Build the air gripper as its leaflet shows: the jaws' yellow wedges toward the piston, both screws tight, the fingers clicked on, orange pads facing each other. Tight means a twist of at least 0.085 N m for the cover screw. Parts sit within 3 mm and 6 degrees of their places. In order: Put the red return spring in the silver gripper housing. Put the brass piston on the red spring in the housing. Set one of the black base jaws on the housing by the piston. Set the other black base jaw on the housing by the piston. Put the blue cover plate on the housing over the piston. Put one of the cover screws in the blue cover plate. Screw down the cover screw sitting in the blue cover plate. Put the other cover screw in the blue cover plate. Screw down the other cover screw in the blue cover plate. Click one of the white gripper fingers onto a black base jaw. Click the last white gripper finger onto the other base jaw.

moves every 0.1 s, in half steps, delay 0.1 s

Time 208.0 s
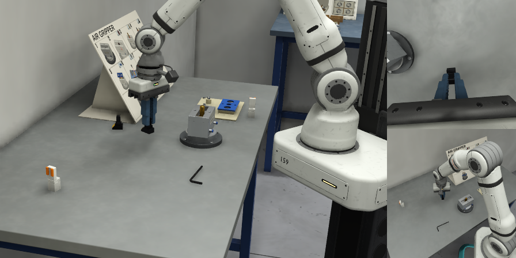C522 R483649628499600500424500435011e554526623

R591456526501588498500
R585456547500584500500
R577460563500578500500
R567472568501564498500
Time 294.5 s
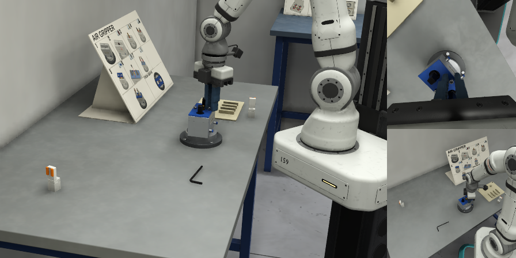C522 R521648653500600500567500426009e575518629

R503500492500612500500
R501500492500620500500
R500500494500620500500
R498498495500620500500
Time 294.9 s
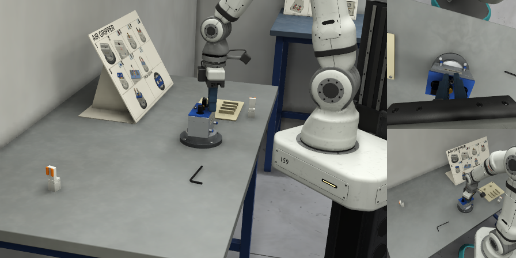C522 R521648652500600500487500401009e576518629

R498498495500620500500
R497498497499620502500
R496498499499618502500
R496498501500602500506
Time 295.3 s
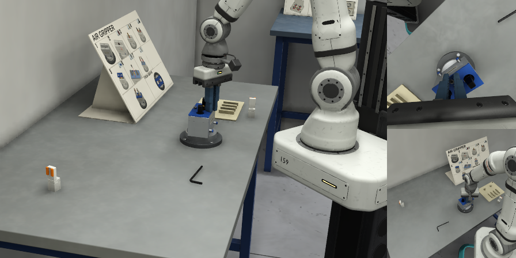C522 R520648651500600500415500448009e576518628

R499498502500522500500
R502498505500434500500
R505500504500392500500
R503500503500386500500
